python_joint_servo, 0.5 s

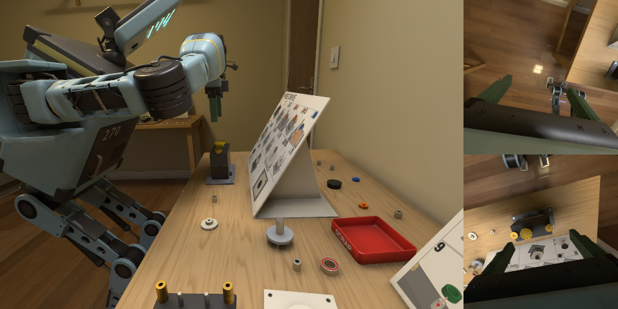R joints 124 14 -68 96 -87 112 -97, 476 -27 201, 0 0 -100, 0 100 0, 110. L joints 134 66 -71 109 104 -115 47, 448 363 247, 0 0 -100, 0 -100 0, 110. Torso joints 305. Base. Camera 571 -757 297, -6 95 -30, 100 5 -5
right.servo_j([2.172, 0.244, -1.193, 1.675, -1.515, 1.949, -1.698])
right.gripper.move(0.110)
left.servo_j([2.342, 1.148, -1.243, 1.897, 1.822, -2.010, 0.819])
left.gripper.move(0.110)
torso.move(0.305)
base.move(0.000, 0.000, 0.000)

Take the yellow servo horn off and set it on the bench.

right.servo_j([2.256, 0.277, -1.279, 1.681, -1.441, 1.876, -1.582])
right.gripper.move(0.085)
left.servo_j([2.357, 1.142, -1.236, 1.889, 1.830, -2.024, 0.821])
torso.move(0.298)
